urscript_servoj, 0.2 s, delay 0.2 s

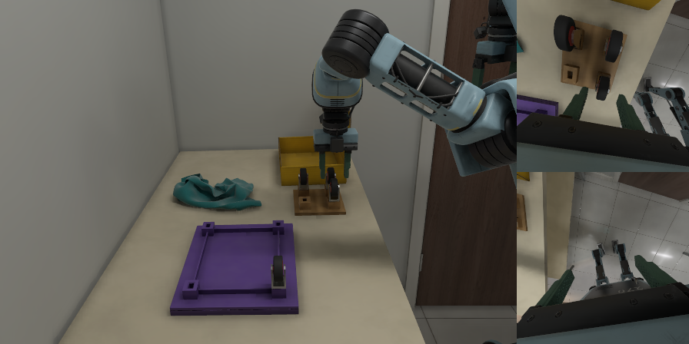R joints 132 3 -58 110 -65 115 -64, 299 12 319, 0 0 -100, 0 -100 0, 110. L joints -3 133 14 112 -62 56 6, 458 374 110, 0 0 -100, -44 -90 0, 52. Torso joints 369. Base. Camera -468 979 581, 85 -35 -39, -40 -92 -5
servoj([2.3038, 0.0557, -1.0102, 1.9213, -1.1388, 2.0101, -1.1170]) # right
rq_move(0) # right
servoj([-0.0524, 2.3207, 0.2528, 1.9624, -1.0818, 0.9750, 0.1053]) # left
rq_move(134) # left
set_torso([0.369])
set_base([0.000, 0.000, 0.0000])

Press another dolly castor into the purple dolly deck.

servoj([2.3039, 0.0559, -1.0098, 1.9226, -1.1382, 2.0097, -1.1159]) # right
servoj([-0.1802, 2.3354, 0.2387, 1.9579, -1.1555, 0.8512, 0.1480]) # left
rq_move(148) # left
